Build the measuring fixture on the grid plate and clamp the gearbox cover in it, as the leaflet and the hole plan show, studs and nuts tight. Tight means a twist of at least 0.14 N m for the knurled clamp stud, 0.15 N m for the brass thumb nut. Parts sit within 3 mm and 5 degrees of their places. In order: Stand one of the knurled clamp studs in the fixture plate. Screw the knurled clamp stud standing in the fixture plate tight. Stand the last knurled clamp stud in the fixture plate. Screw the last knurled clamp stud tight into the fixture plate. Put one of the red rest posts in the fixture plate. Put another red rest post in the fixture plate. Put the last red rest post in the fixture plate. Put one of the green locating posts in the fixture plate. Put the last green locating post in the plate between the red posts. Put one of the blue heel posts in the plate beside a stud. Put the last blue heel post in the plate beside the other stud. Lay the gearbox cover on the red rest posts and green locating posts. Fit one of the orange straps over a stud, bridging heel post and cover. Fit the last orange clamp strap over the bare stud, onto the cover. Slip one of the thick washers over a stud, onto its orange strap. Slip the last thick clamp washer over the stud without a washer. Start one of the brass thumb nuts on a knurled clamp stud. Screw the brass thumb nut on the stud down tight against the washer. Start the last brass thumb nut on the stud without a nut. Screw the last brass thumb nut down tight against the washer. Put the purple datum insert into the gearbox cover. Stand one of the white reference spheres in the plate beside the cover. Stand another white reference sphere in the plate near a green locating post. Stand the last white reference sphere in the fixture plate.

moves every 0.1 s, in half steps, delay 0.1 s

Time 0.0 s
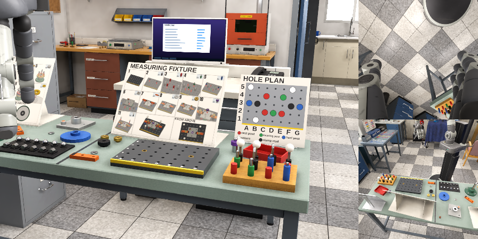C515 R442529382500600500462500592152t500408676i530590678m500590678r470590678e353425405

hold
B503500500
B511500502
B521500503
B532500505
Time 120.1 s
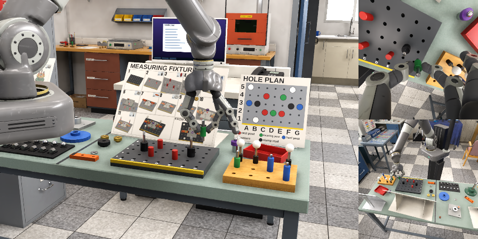C515 R514583549503600500600497510012t500481675i530594676m500516677r470594676e455443511

R432510572500478500500
R454536551501486498500
R476560528
R492556509502498501500
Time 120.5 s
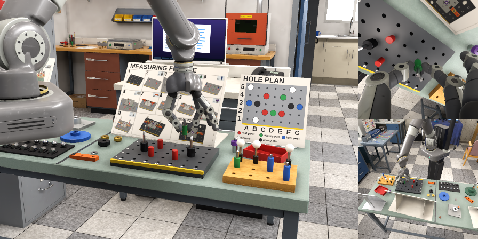C515 R503590560504600500598496520012t500481675i530594676m500516677r470594676e452446518

R500534500
R501514498
hold
hold
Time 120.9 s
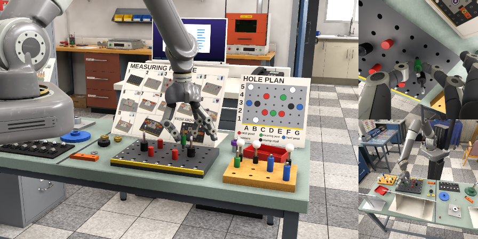C515 R503595560503600501598497521012t500481675i530594676m500516677r470594676e455448520

hold
hold
R498502499
R497508498
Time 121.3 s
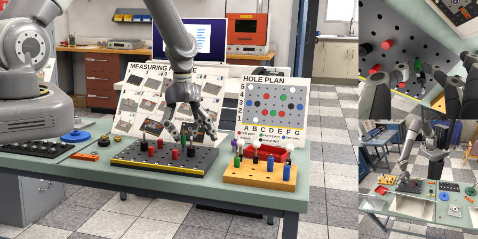C515 R503595560503600501598497521012t500481675i530594676m500516677r470594676e455448520

R497510498501500498500
R500510500
R500510500
R500512500
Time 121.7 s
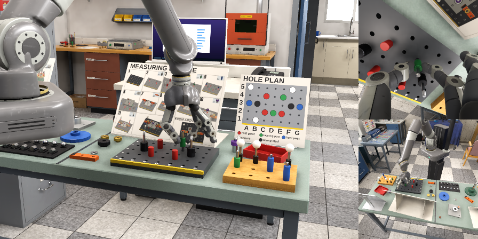C515 R503597560504600502598496521012t500481675i530594676m500516677r470594676e455449521

R500512500
R500510500
R500510500
R500510500
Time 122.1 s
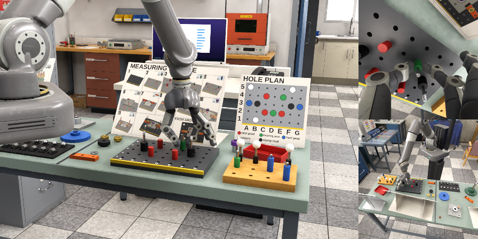C515 R503600560504600502598496521012t500481675i530594676m500516677r470594676e456451522

R500512500
R500510500
R500498500
hold
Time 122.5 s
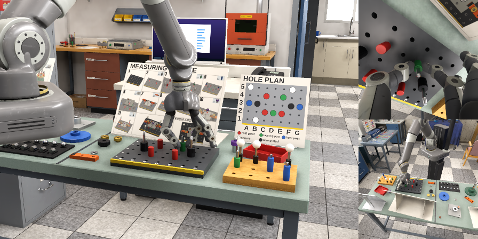C515 R503601560504600502598496521012t500481675i530594676m500516677r470594676e456451522

hold
hold
hold
hold
Rt500509497m500486495
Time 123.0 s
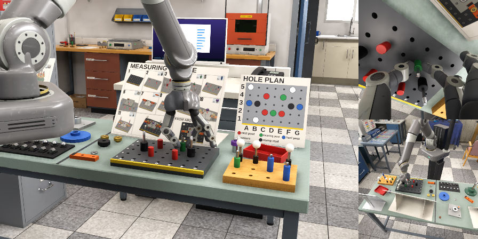C515 R503601560504600502598496521012t500481675i530594676m500516677r470594676e456451522

Rt500502499m500497499
R500500500t500499500m500501500
Rt500497500m500502500
Rt500496500m500503500
hold
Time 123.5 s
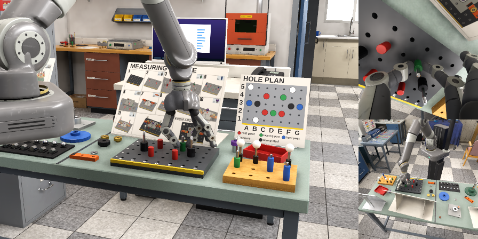C515 R503601561504600502598496521017t500478675i530594676m500518678r470594676e456451522

Ri500504498m500503500r500504498
Ri500514493m500503500r500516492
R500496500i500517491r500519490
R500488500t500499501i500520488m500502500r500521487
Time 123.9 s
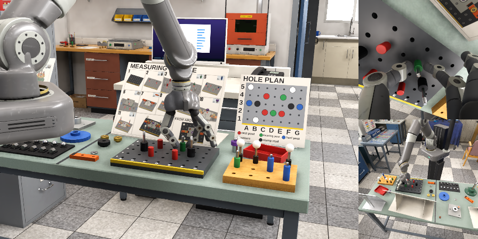C515 R503601561504600502598496521022t500476675i530602672m500522678r470603672e456451522

R498476499i500517488r500516489
R501458498i500513490r500511492
R510442492499506502500r500506495
R525436478499524502500
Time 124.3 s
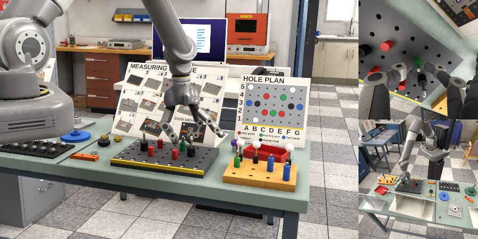C515 R503594560504600502598496520025t500475676i530622659m500523678r470623659e453446518

R542442463499542502500r500501499
R557464452499554502500i500501499r500503497
R566486446499560502500
R568498442501562503500
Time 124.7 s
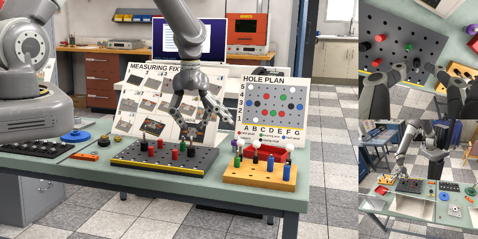C515 R514583551503600500599497486025t500475676i530624657m500523678r470622659e453444515

R567500441501564503500
R567500441499564502500r500504496
R567502444499562502500
R566502446502562501500
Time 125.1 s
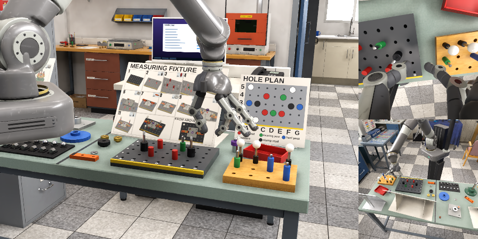C515 R528583539501600499581499441025t500475676i530624657m500523678r470622659e460448515

R563510446502560501500
R554534452500550500500
R544556464500538500500
R523560480501520498500
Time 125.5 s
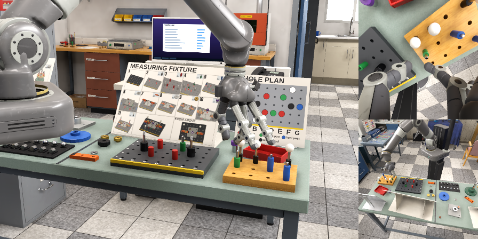C515 R541588528499600499550500413025t500475676i530624657m500523678r470622659e469456516

R507554490
R498538499
R500524500
R500512500
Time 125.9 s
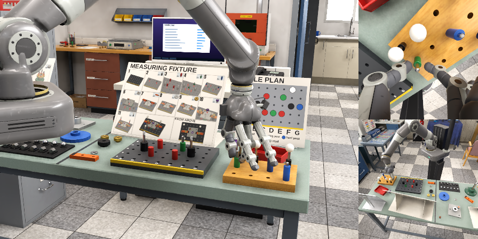C515 R543599526500600500545500411025t500475676i530624657m500523678r470622659e473461517

hold
hold
hold
R501502503t500506500m500495500r500503498
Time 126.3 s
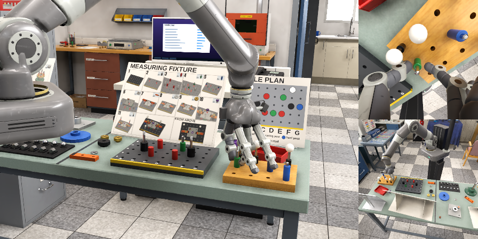C515 R543600526500600500545500411025t500475676i530624657m500523678r470622659e473461517

R502502504
Rm500495500
Rt500506500m500495500
Rt500501499m500499499
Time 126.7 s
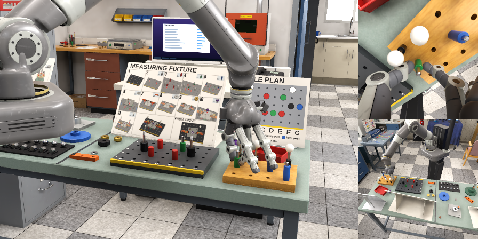C515 R544600526500600500545500411016t500480676i530624657m500519678r470624657e473462517

Rt500506497i500497503m500490496r500497503
Rt500511495i500493506m500482492r500493506
Rt500515494i500493506m500477490r500493506
Ri500492506r500492506
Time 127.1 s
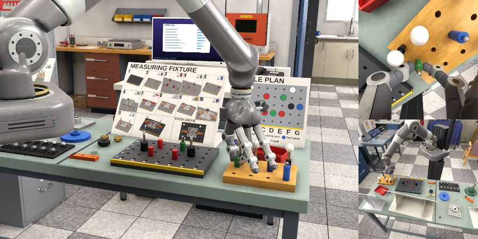C515 R544600526500600500545500411013t500481675i530620661m500517677r470620661e473462517

Ri500492506r500492506
Ri500492506r500492506
Ri500492505r500492505
R500498500i500492505r500492505
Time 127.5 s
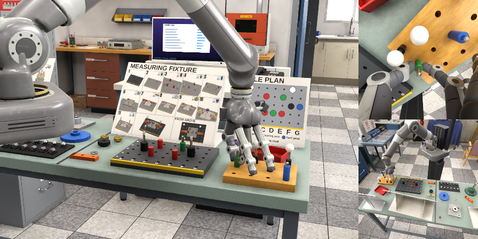C515 R544600526500600500545500411012t500482675i530611668m500517677r470611668e473462517

R500490500i500492505r500492505
R502480501i500492505r500492505
R500466500
R494452501
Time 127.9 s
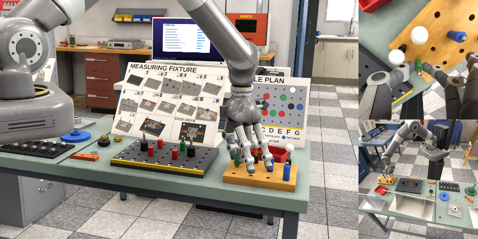C515 R544597526500600500545500411012t500482675i530602674m500517677r470602674e472459517

R471442511499502502500
R443444519497504501500
R419466527498506499500
R405488530498508499500
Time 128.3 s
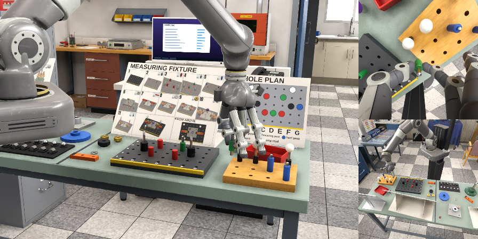C515 R535585529501600500543499410012t500482675i530600675m500517677r470600675e460450517

R399500531497510501500
R400500534497510501500
R400500534497508501500
R398500530497508501500
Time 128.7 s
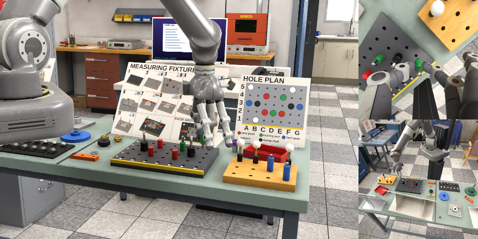C515 R513585536501600498536498407012t500482675i530600675m500517677r470600675e445443519

R400502529497510501500
R408506529497510501500
R429528522
R452546513499502502500
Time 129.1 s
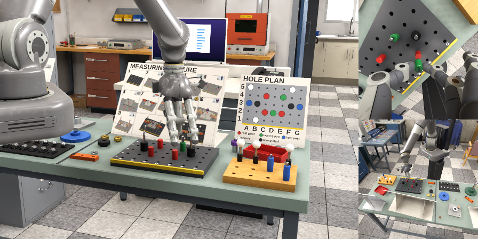C515 R492586543502600497530496405012t500482675i530600675m500517677r470600675e434441522

R477544506
R493528503
R499512502
hold
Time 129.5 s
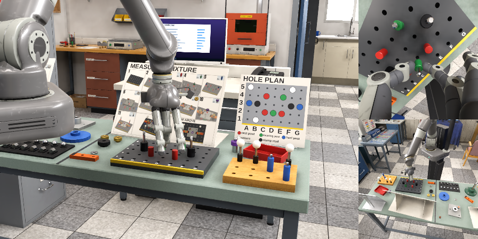C515 R488594544501600496529496404012t500482675i530600675m500517677r470600675e435444526

R500500500
hold
hold
R501502498504500498500
R501506498507500497500
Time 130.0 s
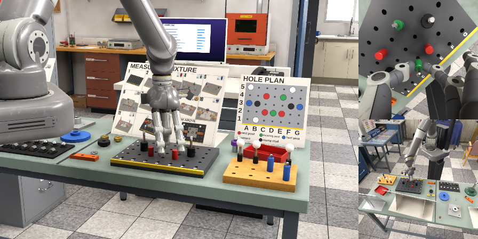C515 R488595544501600497529496405012t500482675i530600675m500517677r470600675e436444525

R501508498
R501510498
R500512500
R500512500
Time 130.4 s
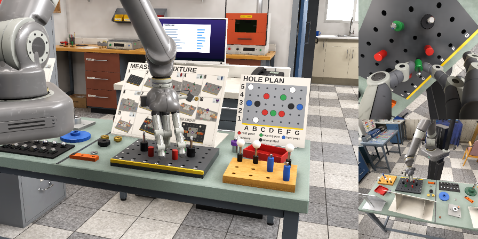C515 R488597544502600499529499404012t500482675i530600675m500517677r470600675e438444525

R500510500
R500510500
R500510500
R500510500
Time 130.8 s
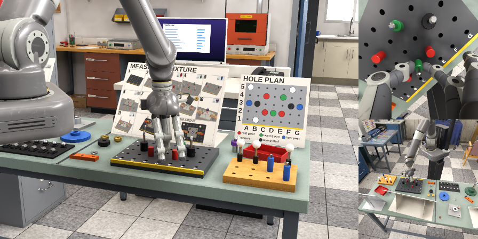C515 R488599544502600499529499404012t500482675i530600675m500517677r470600675e439446526

R498510499
R498510499
R500498500
R500498500
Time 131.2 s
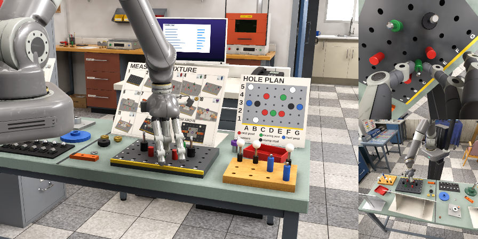C515 R488600544502600499529499404012t500482675i530600675m500517677r470600675e440446526

hold
hold
hold
hold
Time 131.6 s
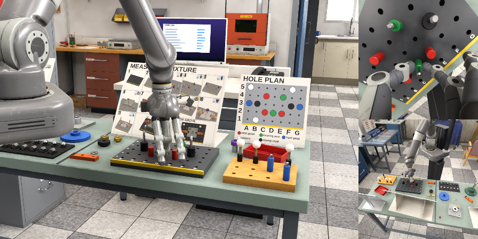C515 R488600544502600499529499404012t500482675i530600675m500517677r470600675e440446526

Rt500509497m500485495
R498500499t500502499m500496499
Rt500499500m500501500
Rt500498500m500502500
Rt500497500m500503500
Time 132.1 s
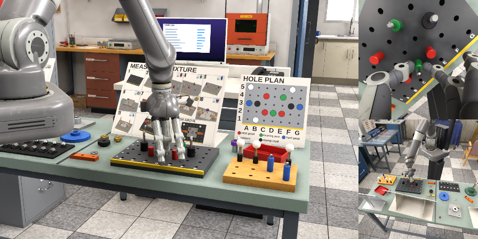C515 R488600544502600499529499404016t500480676i530600675m500519678r470600675e440446526

Rt500497500m500503500
Rt500497500
Rt500497500i500507496r500507496
Ri500514491m500501500r500514491
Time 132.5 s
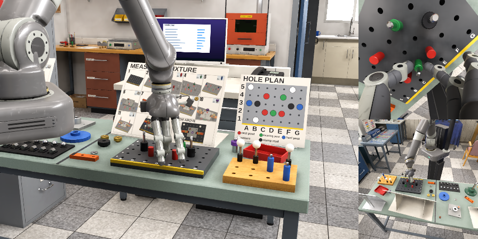C515 R488600544502600499529499404022t500477676i530600674m500522678r470601674e440446526

Rt500498500i500515490r500519487
R500496500i500514490m500501500r500517488
R501488498i500513490r500512491
R501472498r500507494
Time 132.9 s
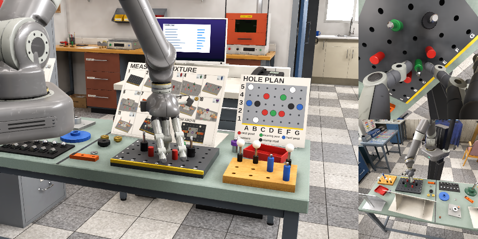C515 R488599544502600499529499404024t500475676i530618662m500523678r470621660e439445526

R504450498i500506495
R518436495500504500500
R553438485500512500500r500503497
R588450473500522500500i500501499r500504496
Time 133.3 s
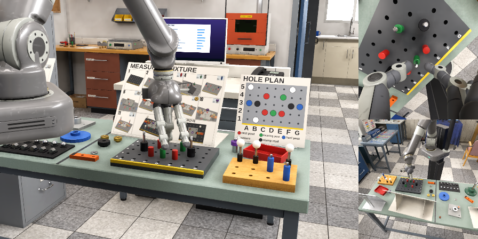C515 R493587542502600499526499403025t500475676i530624658m500523678r470621660e435440520

R615474467499528502500
R625494462501532503500
R630502458501534503500r500505496
R629500457500534500500
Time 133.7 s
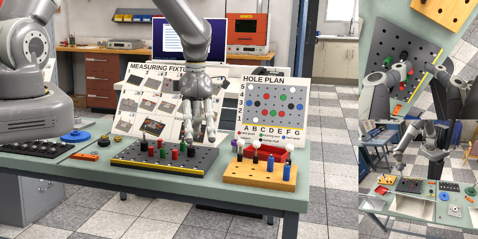C515 R520584534500600499502499400025t500475676i530625657m500523678r470622659e449446522

R623498458501534498500r500503497
R622498459501534498500
R626498460501534498500
R625502462503532499500
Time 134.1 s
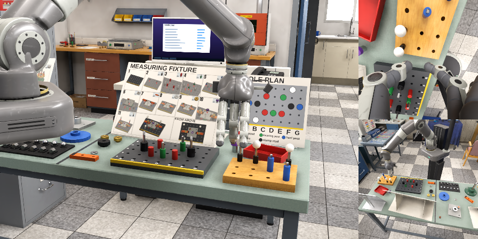C515 R547583525500600499476499403025t500475676i530625657m500523678r470625656e465459522

R614518464503528499500
R592536468501520498500
R551552482501510498500
R517554497
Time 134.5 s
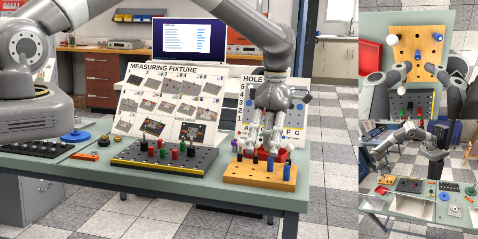C515 R567590518498600500461499408025t500475676i530625657m500523678r470625656e481474519

R501542503
R496526502
R497514501
hold
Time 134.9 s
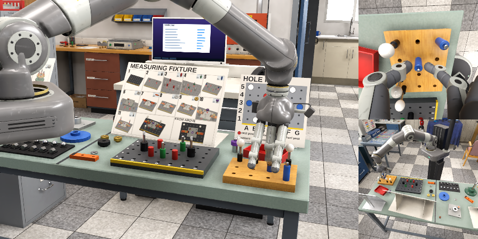C515 R567597518499600500461500408025t500475676i530625657m500523678r470625656e482477520

hold
hold
R498500499t500505500m500496500
R498502499
R498502499m500496500
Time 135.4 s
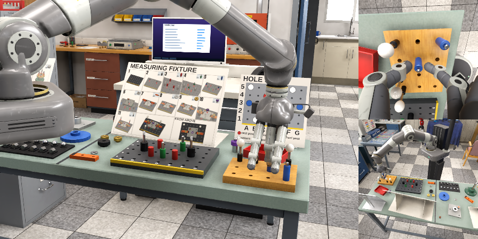C515 R567597518500600500461500408021t500477676i530625657m500521678r470625656e482477520

Rt500505500m500495500
Rt500505500
Rt500501500m500499500r500499501
Rt500505498i500497503m500491496r500496503
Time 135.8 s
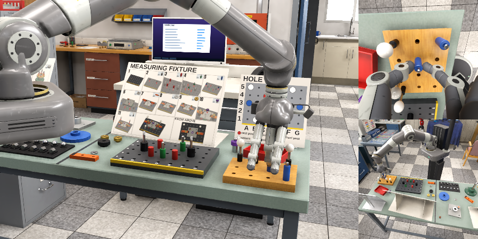C515 R566597518500600500461500408015t500481676i530625657m500519679r470625656e482477520

Rt500510495i500493506m500482492r500493506
Rt500514494m500477490r500493506
Ri500492506r500492506
Rt500514494i500492506r500492506
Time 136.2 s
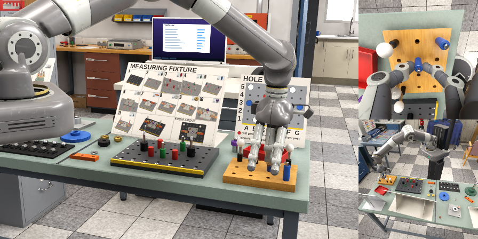C515 R566597518500600500461500408012t500482675i530618662m500517677r470618662e482477520

Ri500492506r500492506
R500498500i500492505r500492505
R500490500i500492505r500492505
R499478502i500492505r500492505
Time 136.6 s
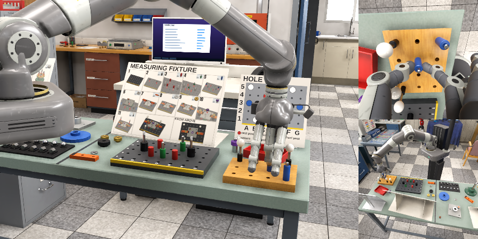C515 R566597518500600500461500408012t500482675i530609669m500517677r470608669e482476520

R497460501i500492505r500492505
R491444503i500493504r500492504
R464438517499494502500
R436446534497486501500
